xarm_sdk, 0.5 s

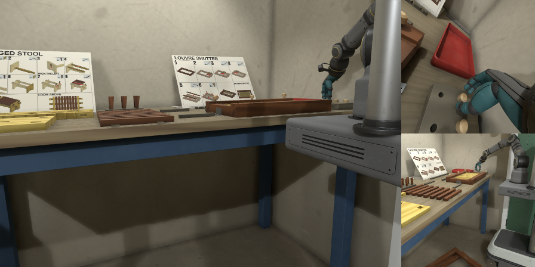R 552 -288 840, 0 0 -100, 91 -42 0, 31, tips 13 18 104, 17 61 105, 4 61 105. Base. Camera -389 582 893, 94 -29 -17, -30 -95 -2
arm.set_servo_cartesian([551.7, -287.8, 840.5, 179.9, 0.0, 65.2])
arm.set_gripper_position(323)
arm.move_thumb(12.8, 17.9, 104.2)
arm.move_index(17.4, 61.5, 105.4)
arm.move_middle(3.5, 60.8, 104.9)
base.move(0.0, 0.0, 0.0)

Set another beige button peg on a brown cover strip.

arm.set_servo_cartesian([551.7, -287.8, 840.4, 179.9, 0.0, 65.2])
arm.set_gripper_position(187)
arm.move_thumb(12.9, 23.3, 104.2)
arm.move_index(17.4, 52.5, 105.4)
arm.move_middle(3.6, 53.7, 104.9)
base.move(-0.1, 0.0, 0.0)
